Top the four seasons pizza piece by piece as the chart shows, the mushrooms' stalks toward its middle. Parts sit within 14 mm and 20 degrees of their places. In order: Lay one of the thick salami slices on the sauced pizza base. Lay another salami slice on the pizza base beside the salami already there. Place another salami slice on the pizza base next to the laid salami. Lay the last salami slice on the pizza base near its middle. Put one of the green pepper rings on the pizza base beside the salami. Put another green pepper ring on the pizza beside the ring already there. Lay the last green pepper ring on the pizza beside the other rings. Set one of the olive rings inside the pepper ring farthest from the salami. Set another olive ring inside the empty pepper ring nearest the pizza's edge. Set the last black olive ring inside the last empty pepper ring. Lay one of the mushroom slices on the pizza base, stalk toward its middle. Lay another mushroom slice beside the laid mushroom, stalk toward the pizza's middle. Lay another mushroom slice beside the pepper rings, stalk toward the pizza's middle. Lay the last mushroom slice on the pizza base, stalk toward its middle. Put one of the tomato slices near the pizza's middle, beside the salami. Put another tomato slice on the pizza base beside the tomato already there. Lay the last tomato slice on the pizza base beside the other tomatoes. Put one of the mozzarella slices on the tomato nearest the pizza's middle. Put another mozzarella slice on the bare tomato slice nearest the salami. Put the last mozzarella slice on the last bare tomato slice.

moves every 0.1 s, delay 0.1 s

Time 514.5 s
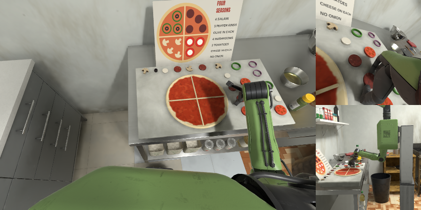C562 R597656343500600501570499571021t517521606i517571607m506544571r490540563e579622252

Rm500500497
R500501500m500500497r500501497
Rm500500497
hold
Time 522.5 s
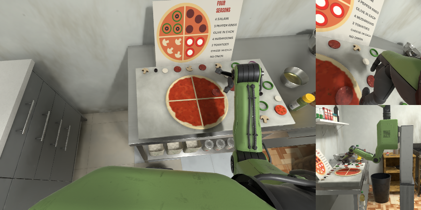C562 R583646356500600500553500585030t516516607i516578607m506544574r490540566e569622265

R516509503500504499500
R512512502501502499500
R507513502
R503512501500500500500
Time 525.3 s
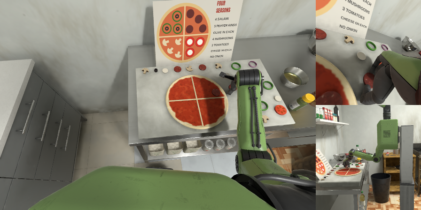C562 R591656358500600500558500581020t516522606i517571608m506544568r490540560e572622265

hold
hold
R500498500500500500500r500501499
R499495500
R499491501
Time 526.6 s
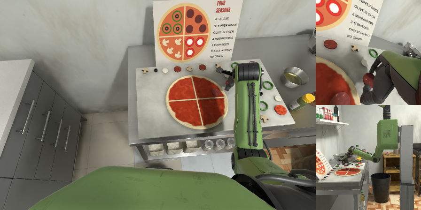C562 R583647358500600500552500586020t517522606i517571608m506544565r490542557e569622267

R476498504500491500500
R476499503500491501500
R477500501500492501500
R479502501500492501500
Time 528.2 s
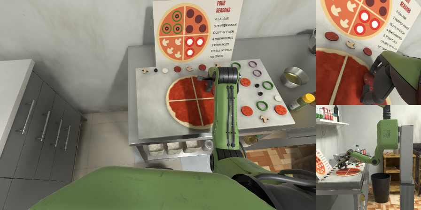C562 R561653361500600500524500597020t517522606i517571608m506544565r490542557e554626267

Rt500501500i500499500
Rt500499500i500501500
Rt500498500i500502500
Rt499496500i500504500
Ri499504500
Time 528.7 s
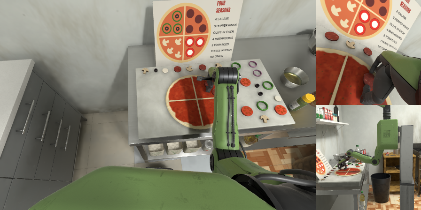C562 R561653361500600500524500597021t517521607i517571608m506544565r490542557e554626267

hold
hold
Ri499502500
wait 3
R500497500i500501501
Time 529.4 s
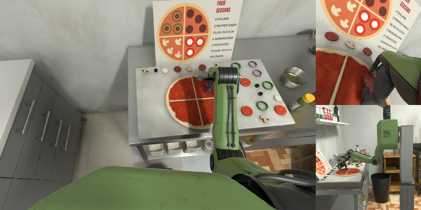C562 R561653361500600500524500597027t516518607i516576607m506544565r490542557e554626267

R500494500
R500491501m500500503r500499503
R500490502m500500506r500499505
R500489505i500500499m500499507r500499506
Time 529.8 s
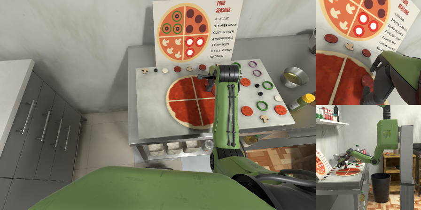C562 R561650361500600500524500597027t516518607i516577608m506544566r490541559e554625268

R500489508t500499500m500500506r500499505
R499491513500499500500m500500504r500499504
R498494516t500499500i500501500
R498496519500498500500t500499500
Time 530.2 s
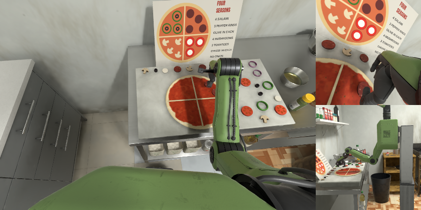C562 R561646367500600500524500597028t516517607i516577607m506544574r490540565e554623274

R498498521500498500500t500499500i500501500
R497499524500498500500
R497500525500498500500t500499500i500501500
R497502525500498500500
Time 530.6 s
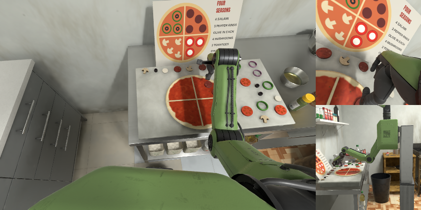C562 R560645377500600500520500598029t516516607i516578607m506544574r490540566e552618283

R497503523501498500500
R498504520501498500500
R498507517
R498509514500499500500
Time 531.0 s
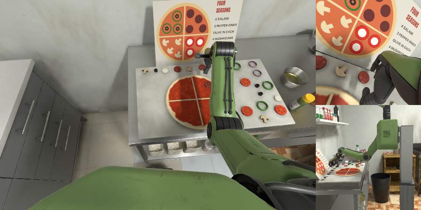C562 R559647385500600500518500598030t516516607i516578607m506544574r490540566e552614289

R499510510
R500511507501499500500
R500511504
R500510501
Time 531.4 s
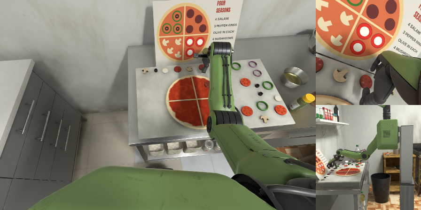C562 R559653390500600500517500599030t516516607i516578607m506544574r490540566e551611293

R500508501500500500500
R500507500
R500506500
hold
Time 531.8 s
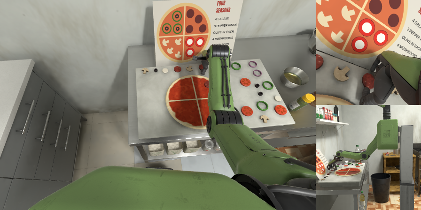C562 R559656390500600500516500599030t516516607i516578607m506544574r490540566e551611293

hold
Rt500503499i500496500
Rt500505499i500495500
hold
Rt501504500i501495500
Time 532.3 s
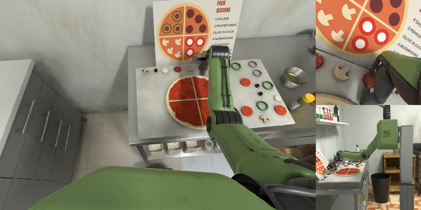C562 R559656390500600500516500599025t516519606i516574607m506544574r490540566e551611293

Ri501495500
Rt501502500i501495500
Rt500498500i500499500
R500501500t500501499i500498499m500500498r500501498
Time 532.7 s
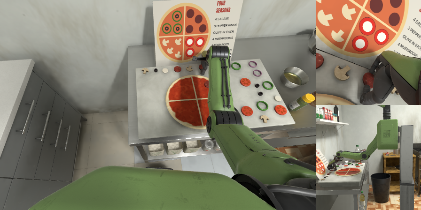C562 R559656390500600500516500599022t517520606i517570608m506544574r490540566e551611293

Rt500502499m500500497r500500497
Rt500505499i500496499m500500497
R500501500m500500497r500500497
Rm500500497r500500497
R500502500m500500497
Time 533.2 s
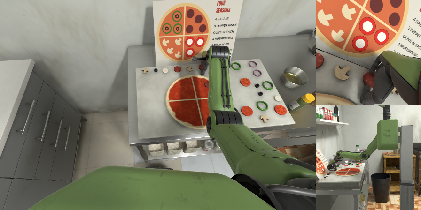C562 R559656390500600500516500599021t517521606i517571607m506544571r490540563e551611293

Rm500500497r500500497
hold
Rm500500497r500501498
hold
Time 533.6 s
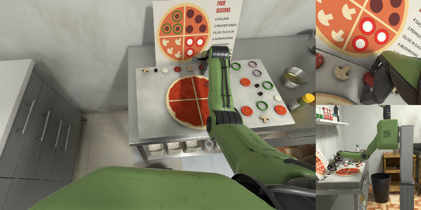C562 R559656390500600500516500599020t517522606i517571607m506544567r490540559e551611293

hold
R500498500m500501499r500501499
R500495500
R499492500
R499489498
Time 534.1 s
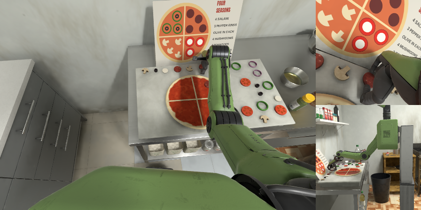C562 R559655390500600500516500599021t517522606i517571608m506545564r490542557e551611292

R498489496
R498489494
R496490492
R495491489500499500500
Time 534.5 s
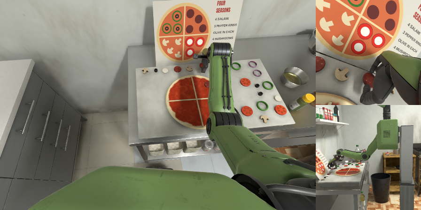C562 R558650388500600500516500599021t517522606i517571608m506545564r490542557e551613291

R494493485
R494494483500499500500
R493497481
R493498480499498500500
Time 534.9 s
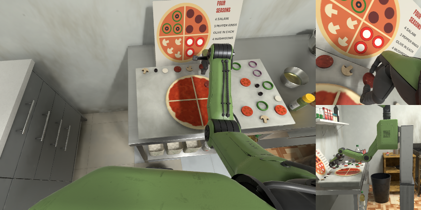C562 R556647381500600501515499599021t517522606i517571608m506545564r490542557e550617285

R493499480
R493499480500498500500
R493501481
R494502483500499500500
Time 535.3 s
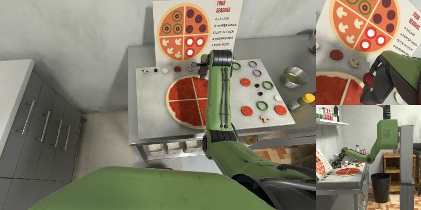C562 R553646373500600500513500599021t517522606i517571608m506545564r490542557e548621279

R494505486499499500500
R495507489499499500500
R496508493500499500500
R497508495
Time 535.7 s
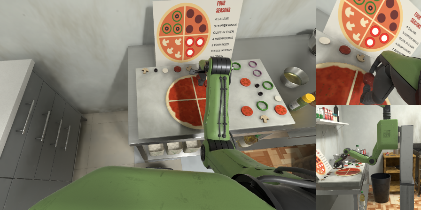C562 R551648367500600500511500599021t517522606i517571608m506545564r490542557e547624273

R499508498
R500507500
R500506500
R500505500
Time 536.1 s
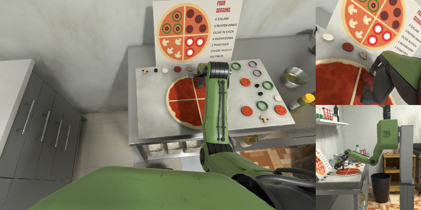C562 R550652366500600500510500599021t517522606i517571608m506545564r490542557e546625271

hold
hold
hold
Rt500501499i501498499
Rt500501500i500499500
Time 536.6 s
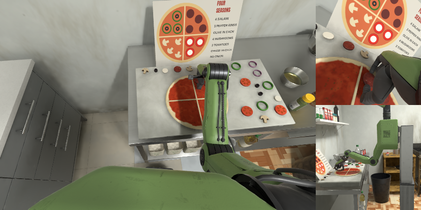C562 R550653365500600500510500599021t517522606i517571608m506545564r490542557e546625271

Rt500498500i500502500
Rt499497500i499503500
hold
Rt500499500m500499504r500499504
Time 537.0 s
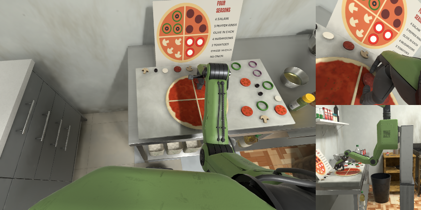C562 R550653365500600500510500599024t516520606i516573608m506545564r490542557e546625271

Ri500501500m500499505r500499505
Rm500499505
hold
hold
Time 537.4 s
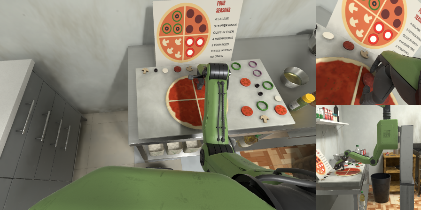C562 R550653365500600500510500599024t516519606i516574608m506543570r490541562e546625271

R500497500
R499494501
R499491501500499500500m500500502r500499502
R498490501t500499500i500501500m500500503r500499503
R495490503500499500500m500500503
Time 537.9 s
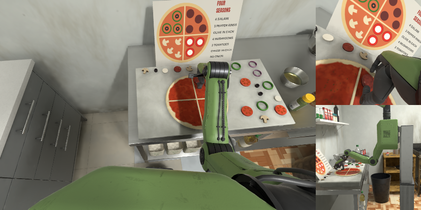C562 R550651366500600500510500600024t517519606i516574608m506543570r490541563e546625272

R493490506500498500500t500498500i500502500m500500502r500500502
R491492508500496500500i500501500m500500502
R488494510500495500500i500502500
R487496513500495500500
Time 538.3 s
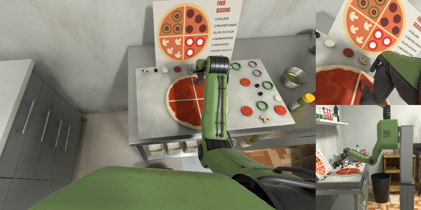C562 R546646369500600500505500600027t517518606i516576608m506543574r490540566e544622276

R486498514500495500500t499499501
R483499515500494500500
R481501516500494500500t499498501i499501500
R481501516500494500500
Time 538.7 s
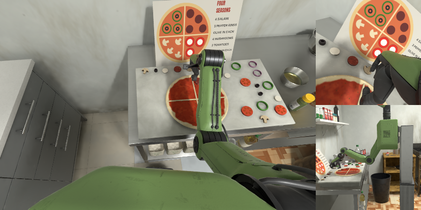C562 R540646375500600500497500600029t516517607i516577608m506543574r490540566e540619282

R481501516500494500500t500499500
R482502514500495500500
R483503513501495500500
R486505511501496500500
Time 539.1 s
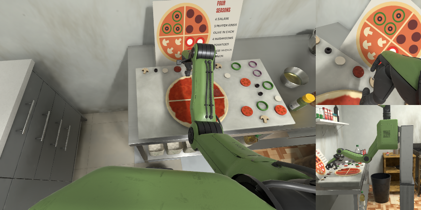C562 R533646381500600500489500599030t516515607i516578608m506543574r490540566e537616287

R487506509500497500500
R489507509500498500500
R492509507500498500500
R496511504
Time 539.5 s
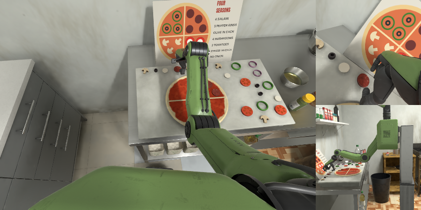C562 R527649386500600500484500599030t516515607i516578608m506543574r490540566e534613290

R498511502
R499509501
R500507500
R500506500
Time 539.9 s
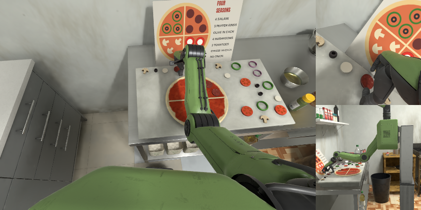C562 R526654387500600500483500599030t516515607i516578608m506543574r490540566e534612291

R500505499
hold
R500501500
hold
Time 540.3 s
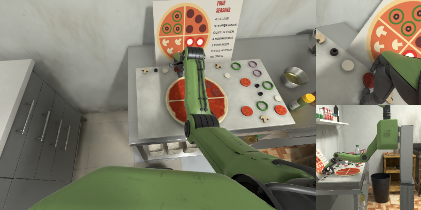C562 R526656387500600500483500599030t516516607i516578608m506543574r490540566e534613291

hold
Rt501503499i501496500
Rt501504499i501495500
R500501500i501495500
Rt500505500i500495500
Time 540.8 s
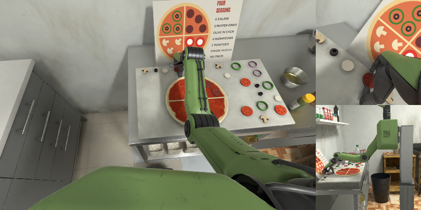C562 R526656387500600500483500599025t516518606i517574608m506543574r490540566e534612291

Rt500504500i500495500
Ri500495500
Rt500498500i500499500
R500502500t500501499i500497499m500500498r500500499
Rt500502499m500500497r500500497
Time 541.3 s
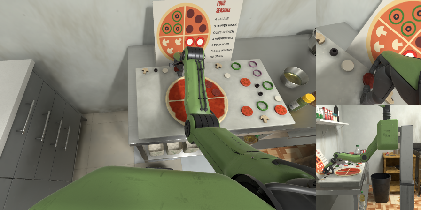C562 R526656387500600500483500599022t516520607i517570608m506543574r490540566e534612291

Rt501505499i501496499m500500497
Rm500500497r500500497
Rm500500497r500500497
Rt500503499m500500497
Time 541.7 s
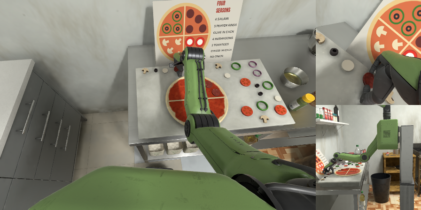C562 R526656387500600500483500599021t517521607i517570607m506543570r490540562e534612291

R500501500m500500497r500500497
hold
R500500500m500500497r500501498
R500498500
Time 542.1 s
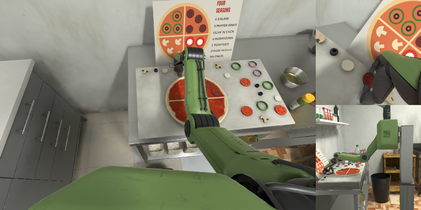C562 R526656387500600500483500599020t517521607i517570608m506544567r490540559e534613291

R500495500
R501492499m500501499r500501499
R502490498
R503490495500501500500
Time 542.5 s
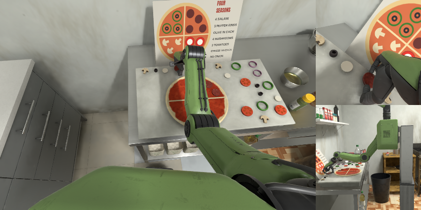C562 R526653386500600500483500599021t517522607i517570608m506544565r490542558e534613290

R505489493
R507491491500501500500
R508493489500502500500
R510495486500503500500
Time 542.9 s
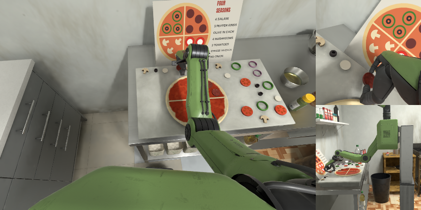C562 R529649382500600500485500599021t517522607i517570608m506544565r490542557e535615287

R511496484500503500500
R512496482500503500500
R513497479500504500500
R514498477499504500500
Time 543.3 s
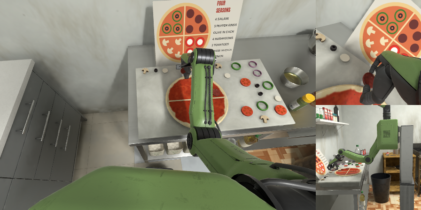C562 R534647375500600501490499599021t517522607i517570608m506544565r490542557e536619282

R515498476499505500500
R515498477500505500500
R516499479500505500500
R516499480500506500500
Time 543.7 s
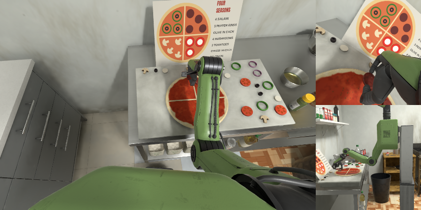C562 R541646364500600501498499600021t517522607i517570608m506544565r490542557e540625272

R514499480499505500500
R512499481499505500500
R511500482500505500500
R510502484500504500500
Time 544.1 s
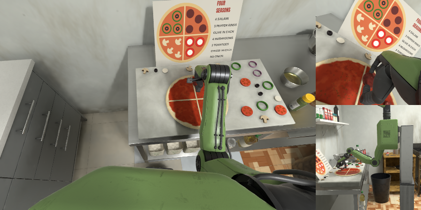C562 R546646355500600501507499600021t517522607i517570608m506544565r490542557e544627264

R510503486500504500500
R509504487500504500500
R508505489499503500500
R506506492499502500500
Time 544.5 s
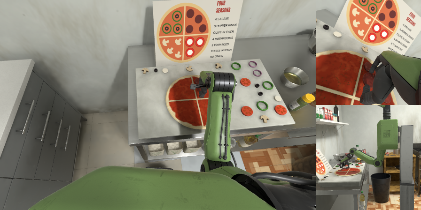C562 R550648350500600500512500599021t517522607i517570608m506544565r490542557e546629260

R504507495500502500500
R503508498
R501508499
R500506500
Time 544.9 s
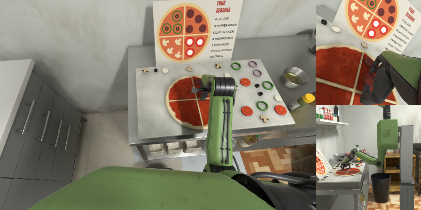C562 R552651348500600500514500599021t517522607i517570608m506544565r490542557e548630256

R499504500
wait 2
R500500500
hold
Ri500496499
Rt500501500i500499500
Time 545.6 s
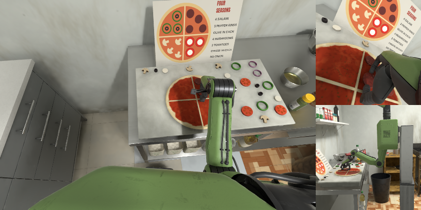C562 R551652348500600500514500599021t517522607i517570608m506544565r490542557e548630256

Rt500499500i500501500
Rt500497500i500502500
Rt500497500i500503500
hold
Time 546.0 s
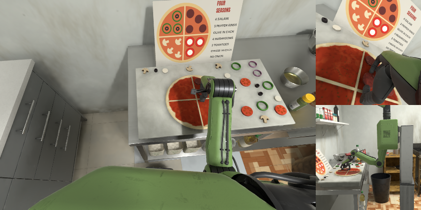C562 R551652348500600500514500599022t517521607i517572608m506544565r490542557e548630256

Ri500502500m500499504r500499504
Rm500500506r500499505
Rt499501500i499501500m500500506r500499506
Rm500500506r500499505
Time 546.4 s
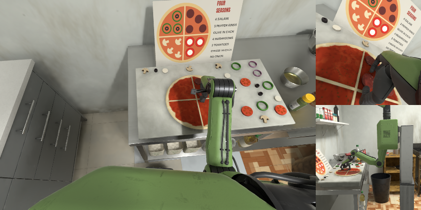C562 R551652348500600500514500599026t517519607i517574608m506544569r490541561e548630256

hold
hold
R500497499r500500501
R501494499t500500499
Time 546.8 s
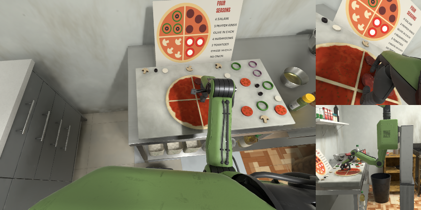C562 R551652348500600500514500599025t516519607i516575608m506544574r490540565e548630256

R503492499500502500500
R506491499500503500500t500499500i500501500
R509492498500504500500
R512493497500505500500t500498500i500502499
